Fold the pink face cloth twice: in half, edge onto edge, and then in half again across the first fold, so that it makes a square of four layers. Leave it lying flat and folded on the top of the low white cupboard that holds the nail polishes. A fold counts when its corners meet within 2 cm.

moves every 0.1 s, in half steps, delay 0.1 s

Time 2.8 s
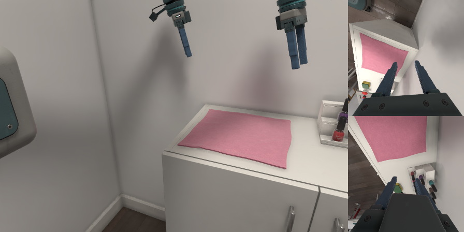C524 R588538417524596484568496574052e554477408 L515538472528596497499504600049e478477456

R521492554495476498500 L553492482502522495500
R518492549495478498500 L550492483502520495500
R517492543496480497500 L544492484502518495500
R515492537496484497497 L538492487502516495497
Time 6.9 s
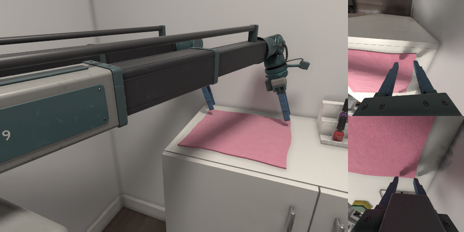C524 R596588437531594486542500591042e559528428 L536588466533594491525500597042e496528455

hold
hold
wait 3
R498496501 L499498498
R498500501 L499500498
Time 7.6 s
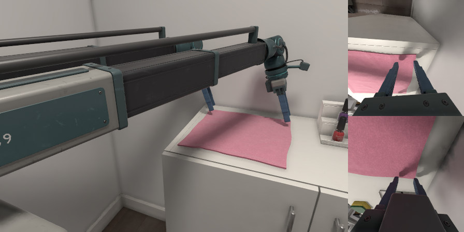C524 R596588437531594486542500591042e559529428 L536588466533594491525500597042e496529455

R497502499 L497502499
R497502499 L497502499
R497502499 L497502499
R497502499 L497504499
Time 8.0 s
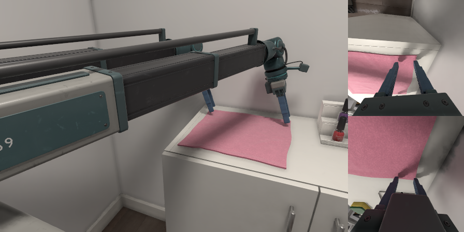C524 R596590437531594486542500591042e559530428 L536589466533594491525500597042e496530455

R497502499 L497504499
R497502499 L497504499
R499502498 L497502499
R499502498 L497502499
